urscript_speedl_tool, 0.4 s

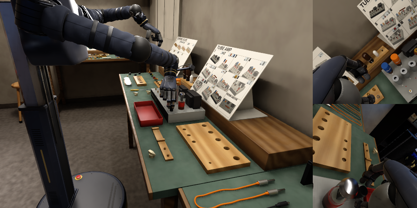R 72 362 867, -2 99 -11, -15 -11 -98, 33, tips 15 23 124, 24 70 125, 6 71 125, -10 40 66, -21 39 59. L -15 133 1246, 0 100 0, -100 0 -6, 31, tips 15 -24 124, 24 -69 125, 6 -70 125, -10 -40 66, -21 -39 59. Base. Camera 450, 0 38 92, 100 0 0

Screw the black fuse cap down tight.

speedl(in_tool([0.002, -0.003, -0.003, 0.00, 0.16, -1.45]), a=5) # right
rq_move(166) # right
set_thumb([0.000, 0.000, 0.000]) # right
set_index([0.000, 0.000, 0.000]) # right
set_middle([0.000, 0.000, 0.000]) # right
set_ring([0.000, 0.000, 0.000]) # right
set_little([0.000, 0.000, 0.000]) # right
speedl(in_tool([0.000, 0.000, 0.000, 0.00, 0.00, 0.00]), a=5) # left
rq_move(173) # left
set_thumb([0.000, 0.000, 0.000]) # left
set_index([0.000, 0.000, 0.000]) # left
set_middle([0.000, 0.000, 0.000]) # left
set_ring([0.000, 0.000, 0.000]) # left
set_little([0.000, 0.000, 0.000]) # left
set_base([0.000, 0.000, 0.000])
